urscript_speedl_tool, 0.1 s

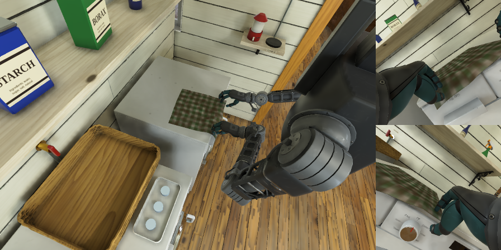R 312 856 819, -50 85 18, -80 -53 29, 45, tips 15 16 124, 21 65 126, 4 86 125, -13 74 122. L 240 854 594, -50 85 19, 80 53 -29, 15, tips 15 -32 125, 21 -61 126, 4 -63 125, -12 -54 122. Base. Camera 860, 8 80 59, 100 -9 0

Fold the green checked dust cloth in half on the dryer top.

speedl(in_tool([0.000, 0.011, -0.005, 0.00, 0.00, 0.00]), a=5) # right
rq_move(143) # right
set_thumb([0.000, 0.000, 0.000]) # right
set_index([0.000, -0.019, 0.000]) # right
set_middle([0.000, 0.000, 0.000]) # right
set_ring([0.000, 0.000, 0.000]) # right
speedl(in_tool([-0.002, -0.014, 0.000, 0.00, 0.00, 0.00]), a=5) # left
rq_move(244) # left
set_thumb([0.002, -0.014, 0.000]) # left
set_index([0.001, 0.014, 0.000]) # left
set_middle([0.000, 0.014, 0.001]) # left
set_ring([0.005, 0.017, 0.000]) # left
set_base([0.000, 0.000, 0.00])
